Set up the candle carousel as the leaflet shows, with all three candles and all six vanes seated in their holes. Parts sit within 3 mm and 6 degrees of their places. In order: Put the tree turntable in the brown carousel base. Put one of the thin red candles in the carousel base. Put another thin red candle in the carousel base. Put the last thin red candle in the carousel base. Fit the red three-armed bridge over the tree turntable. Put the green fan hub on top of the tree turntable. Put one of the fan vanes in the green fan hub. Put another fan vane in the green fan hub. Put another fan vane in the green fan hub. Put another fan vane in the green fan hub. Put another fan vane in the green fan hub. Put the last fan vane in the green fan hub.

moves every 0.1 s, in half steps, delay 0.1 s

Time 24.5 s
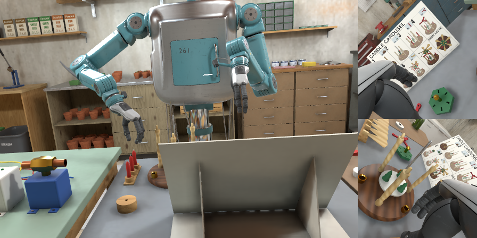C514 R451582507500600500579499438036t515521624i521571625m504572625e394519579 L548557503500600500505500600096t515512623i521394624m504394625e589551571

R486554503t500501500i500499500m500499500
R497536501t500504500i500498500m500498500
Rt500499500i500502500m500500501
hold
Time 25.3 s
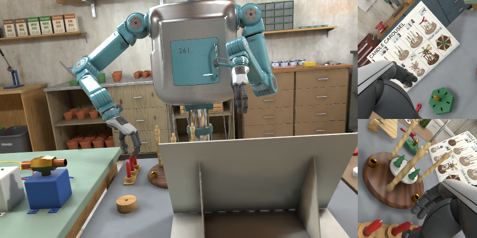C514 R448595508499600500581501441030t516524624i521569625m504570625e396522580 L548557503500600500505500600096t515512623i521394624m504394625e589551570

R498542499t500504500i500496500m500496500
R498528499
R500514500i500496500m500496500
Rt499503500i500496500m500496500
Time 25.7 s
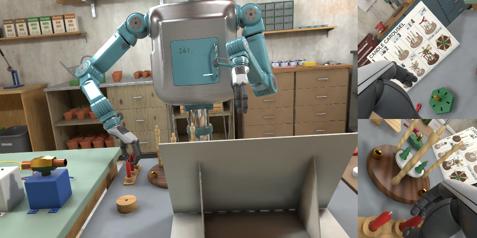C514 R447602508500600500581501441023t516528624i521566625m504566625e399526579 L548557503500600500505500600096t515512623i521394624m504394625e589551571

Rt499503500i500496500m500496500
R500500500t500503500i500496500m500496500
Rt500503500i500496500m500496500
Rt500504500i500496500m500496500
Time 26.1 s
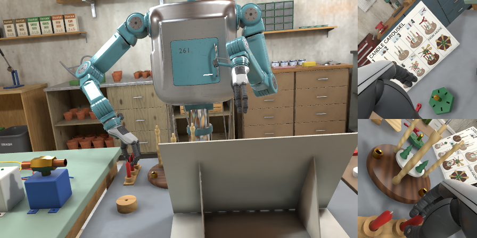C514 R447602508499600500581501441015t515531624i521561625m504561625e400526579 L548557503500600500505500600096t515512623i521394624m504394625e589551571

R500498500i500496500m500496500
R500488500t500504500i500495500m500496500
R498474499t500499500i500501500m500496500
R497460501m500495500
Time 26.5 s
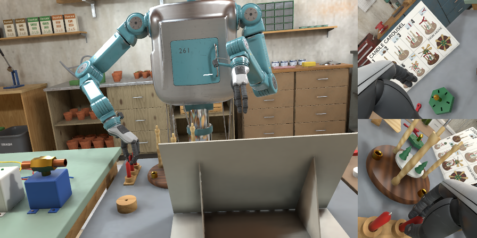C514 R447601508499600500581501441008t515533625i521557626m504556625e399525579 L548557503500600500505500600096t515512623i521394624m504394625e589551571

R497452501t500505499i500496499m500500499
R500454500t501511497i500493498m500500499
R501464498t500508498i500495499m500501499
R500480500m500499499
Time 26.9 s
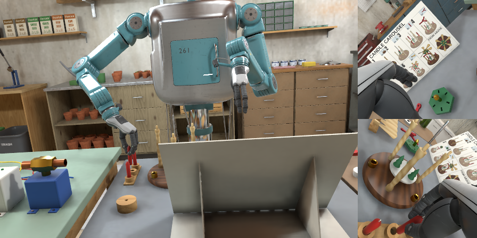C514 R447591508499600500581501441007t515535624i521557625m504556625e396521580 L548557503500600500505500600096t515512623i521394624m504394625e589551571

Rt500507498i500495498m500498499
Rt501507498i500494498m500497499
hold
Rt501508498
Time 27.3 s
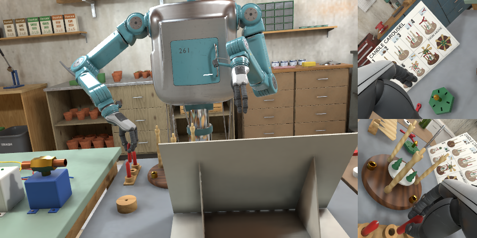C514 R447590508499600500581501441006t515535624i522556625m504556625e395520580 L548557503500600500505500600096t515512623i521394624m504394625e589551571

R500490500t501507498
R500474500500498500500
R507454511499496497500t501506498
R518440532499494497500
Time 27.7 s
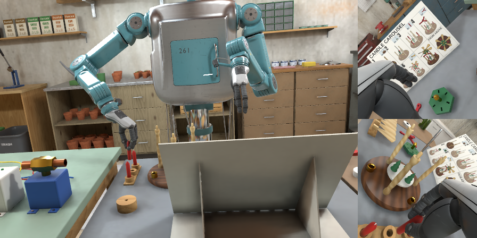C514 R447586508500600500581500442006t515535624i522556625m504556625e394519580 L548557503500600500505500600096t515512623i521394624m504394625e589551571

R531448559501492498500i499496498m500498499
R546474577501492496500i499495498
R562496581501492496500
R576504571501492496500
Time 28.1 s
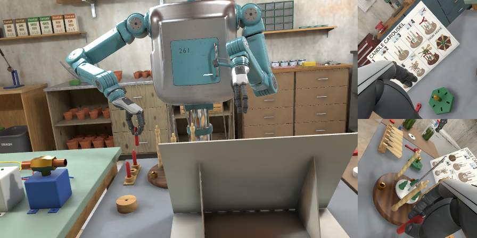C514 R455578521502600500584499446006t515535624i521556625m504555625e389512584 L548557503500600500505500600096t515512623i521394624m504394625e589551571

R591508549501492496500
R602510519501492496500
R605508492501492498500
R602506478501492498500
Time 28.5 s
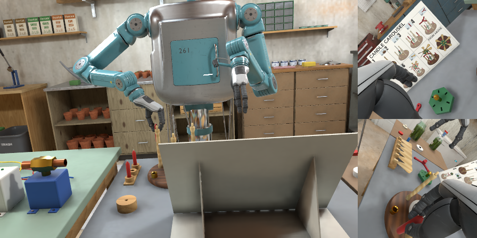C514 R475579529504600501587497451006t515535624i521556625m504555625e395521585 L548557503500600500505500600096t515512623i521394624m504394625e589551571

R585518478501494496500
R555540484501494498500
R526554493499494497500
R508550496
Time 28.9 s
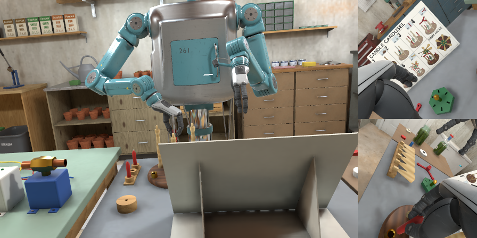C514 R490585525505600502590496456006t515535624i521556625m504555625e409535578 L548557503500600500505500600096t515512623i521394624m504394625e589551570

R500536500
hold
hold
R500500500
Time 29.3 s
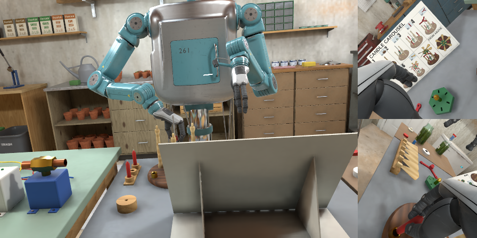C514 R490591525506600501590495456006t515535624i521556625m504555625e411537579 L548557503500600500505500600096t515512623i521394624m504394625e589551570

hold
R500502500
R502508501499502502500
R502514501499502504500
R502520501
R500522500
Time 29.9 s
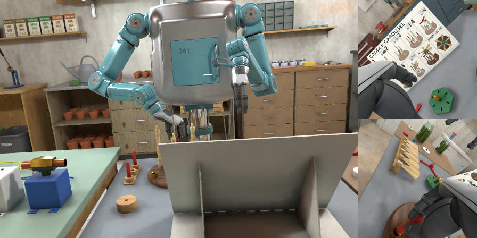C514 R491593525505600500589496456006t515535624i521556625m504555625e412537579 L548557503500600500505500600096t515512623i521394624m504394625e589551571

R500526500
R502524501
R502516501
hold
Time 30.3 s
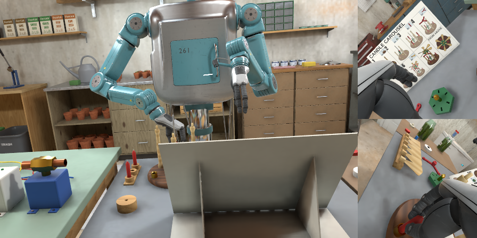C514 R491598525504600500589496456006t515535624i521556625m504555625e413539579 L548557503500600500505500600096t515512623i521394624m504394625e589551571

hold
Rt501505499i500497499
R500500500t500502500i500499500m500499500
R500498500t500499500i500501500m500501500
Rt500499500i500501500m500502500
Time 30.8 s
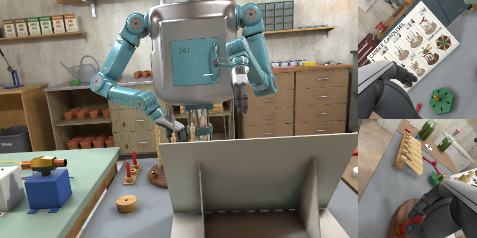C514 R491599525504600500590496456007t515534624i521557625m504556625e413539579 L548557503500600500505500600096t515512623i521394624m504394625e589551571

Rt500498500i500502500m500502500
R500498500t500498500i500503500m500503500
R500482500t500495500i500507500m500507500
R498464499t500496500m500507500
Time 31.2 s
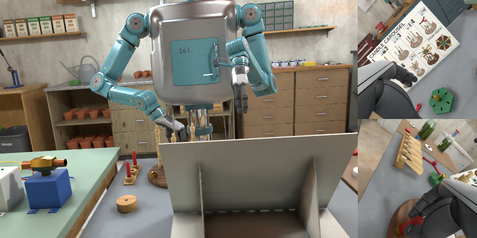C514 R491598525504600500590496456013t515532624i521560625m504559625e413539579 L548557503500600500505500600096t515512623i521394624m504394625e589551571

R499448497
R496440500i500502500
R471448519499500502500t500495500i500506500m500506500
R442462540
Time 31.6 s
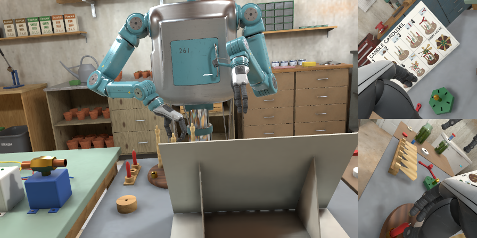C514 R490587525504600500590496456022t515528624i521565625m504565625e410536578 L548557503500600500505500600096t515512623i521394624m504394625e589551571

R420482553499500502500
R410496552
R403502526501500503500
R398500494
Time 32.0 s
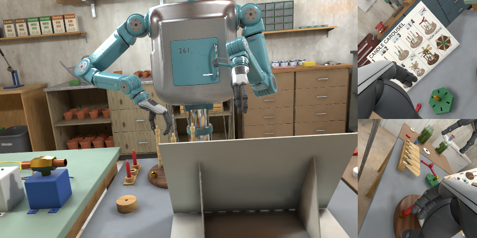C514 R473584535503600499590497456031t515524624i522570625m504570625e396523587 L548557503500600500505500600096t515512623i521394624m504394625e589551571

R403498462501500503500
R413500442
R429516439501498503500
R446532450
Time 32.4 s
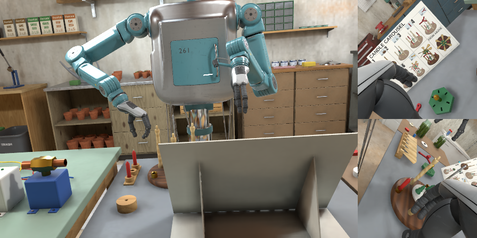C514 R453584527501600500590499456032t515524624i521570625m504570625e388509587 L548557503500600500505500600096t515512623i521394624m504394625e589551571

R472542472499500502500
R490542492
R499528502
hold
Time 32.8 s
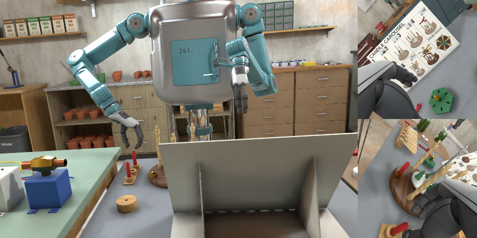C514 R448592522500600500590500456032t515524624i521570625m504570625e390513584 L548557503500600500505500600096t515512623i521394624m504394625e589551571

R502502501
hold
hold
hold
R501518498t501504500i500497500m500498500
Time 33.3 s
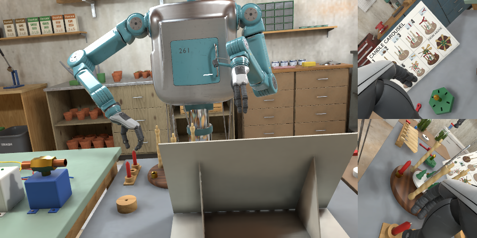C514 R448593522500600500590500456032t515524624i521570625m504570625e390514584 L548557503500600500505500600096t515512623i521394624m504394625e589551570

R501536496t501503500i500499500m501500500
R501544496t501507499i499496499m500498500
R501540498t500504500i500496500m500496500
R501528498t500503500i500496500
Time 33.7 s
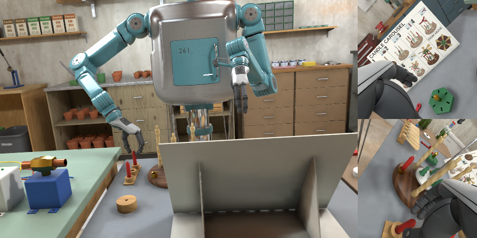C514 R448599521500600500590500456026t515527624i521568625m504569625e393518584 L548557503500600500505500600096t515512623i521394624m504394625e589551571

Rt500502500i500497500m500495500
Rt500503500i500496500m500495500
R500500500i500496500m500495500
Rt499503500i500496500m500495500
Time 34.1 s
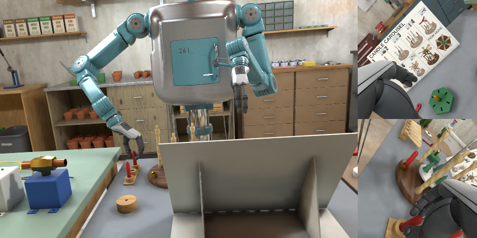C514 R448602521500600500590500456017t516531624i521563625m504563625e394520583 L548557503500600500505500600096t515512623i521394624m504394625e589551571

Rt499503500i500496500m500495500
Rt500503500i500496500m500495500
R500498500t500504500i500495500m500495500
R500488500t500499500i500501500m500495500
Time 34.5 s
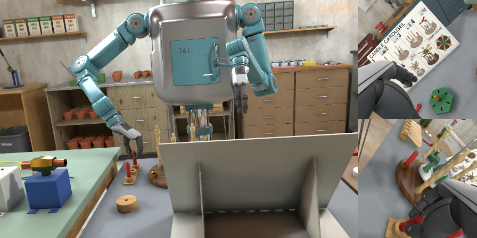C514 R448602521500600500590500456009t515534624i521559625m504558625e394520583 L548557503500600500505500600096t515512623i521394624m504394625e589551571

R498476499t500503499i500498499m500500499
R498462499t501508498i500496499m500500499
R498452499i500495499
R500454500t501507498m500498499
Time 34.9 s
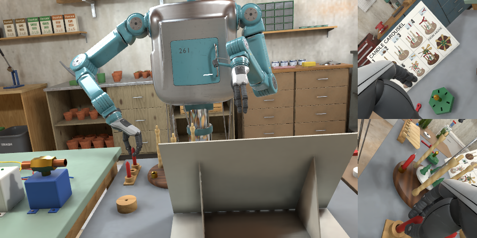C514 R448597521500600499590500456007t515535624i521558625m504556625e392517584 L548557503500600500505500600096t515512623i521394624m504394625e589551571

R500462500502500501500t500507498i499494498m501496499
R501478498
hold
hold
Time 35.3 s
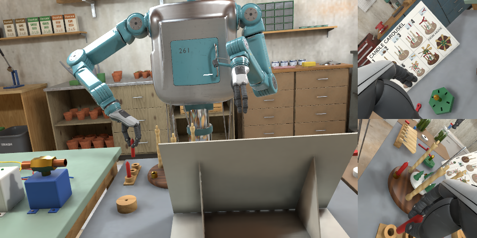C514 R448590521499600500590500456006t515536624i521557626m504556626e390513584 L548557503500600500505500600096t515512623i521394624m504394625e589551571

hold
R509496488
R519492473499500497500
R534484449
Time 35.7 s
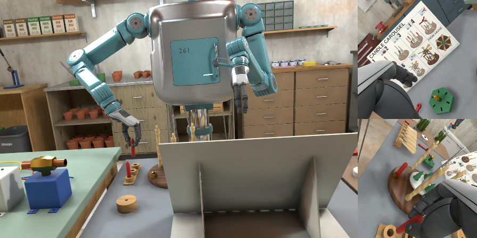C514 R449589520500600500590500456006t515535624i521557626m504556626e390513583 L548557503500600500505500600096t515512623i521394624m504394625e589551571

R545480431499500497500t501506498
R552476423499500497500i500495498
R553476422499500497500
R554476420497500497500m500498499
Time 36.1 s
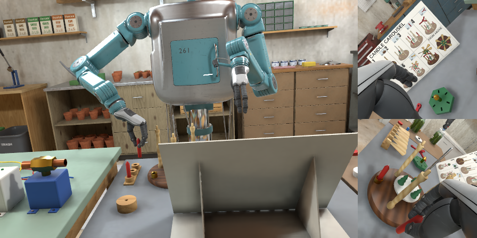C514 R457585507502600499590498456006t515535624i521557625m505555626e397521574 L548557503500600500505500600096t515512623i521394624m504394625e589551570

R555484422498500495500
R541512443
R523540468499500497500
R507550488
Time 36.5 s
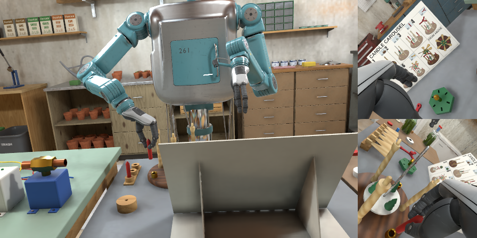C514 R468583492505600499590495456006t515535624i522557625m504555626e407527561 L548557503500600500505500600096t515512623i521394624m504394625e589551570

R501542498
R500524500
hold
hold
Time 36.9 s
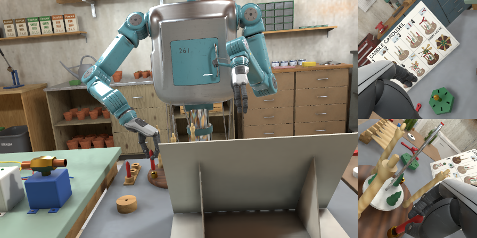C514 R469592490505600498590494456006t515535624i522557625m504555626e411530560 L548557503500600500505500600096t515512623i521394624m504394625e589551570

hold
R503506503497500501500
R505512504497500503500
R503518503497500503500
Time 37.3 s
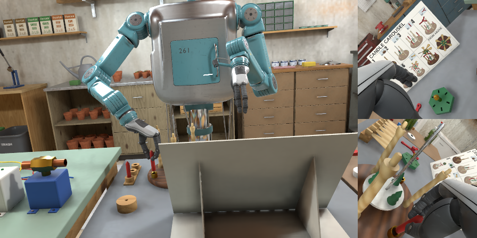C514 R470593490505600497590495456006t515535624i522557625m504555626e411530561 L548557503500600500505500600096t515512623i521394624m504394625e589551571

R501522503
R499524502
R500524500
R498516499
